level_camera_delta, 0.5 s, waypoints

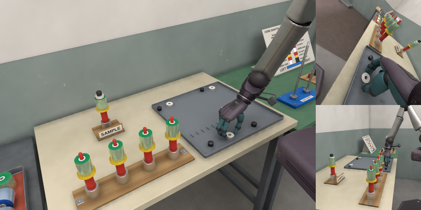R 244 604 717, -1 100 0, -93 -1 -37, 39, tips 15 21 124, 23 74 125, 6 74 125, -10 40 66, -21 39 59. Base. Camera 628, -4 53 84, 100 7 0

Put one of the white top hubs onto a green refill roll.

R500506499500500500497t501502500i500496500m500496500r500500500l500500500 B500500500
